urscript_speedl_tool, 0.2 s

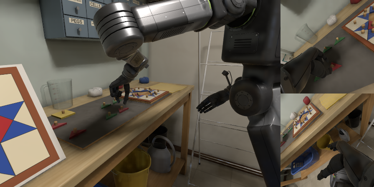R 355 314 862, -71 45 -54, -36 42 83, 96, tips 15 -12 123, 21 106 124, 4 106 125, -13 107 122, -28 104 102. L -94 244 769, 0 100 0, 85 0 -53, 11, tips 15 -28 125, 15 -65 125, 7 -44 74, -10 -40 66, -21 -39 60. Base. Camera 305, 0 26 97, 100 1 0

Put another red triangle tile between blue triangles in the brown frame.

speedl(in_tool([0.000, 0.000, 0.000, 0.00, 0.00, 0.00]), a=5) # right
rq_move(0) # right
set_thumb([0.000, 0.000, 0.000]) # right
set_index([0.000, 0.000, 0.000]) # right
set_middle([0.000, 0.000, 0.000]) # right
set_ring([0.000, 0.000, 0.000]) # right
set_little([0.000, 0.000, 0.000]) # right
speedl(in_tool([-0.001, 0.000, 0.006, 0.00, 0.00, 0.00]), a=5) # left
rq_move(225) # left
set_thumb([0.000, 0.000, 0.000]) # left
set_index([0.000, 0.000, 0.000]) # left
set_middle([0.000, 0.000, 0.000]) # left
set_ring([0.000, 0.000, 0.000]) # left
set_little([0.000, 0.000, 0.000]) # left
set_base([0.000, 0.000, 0.00])
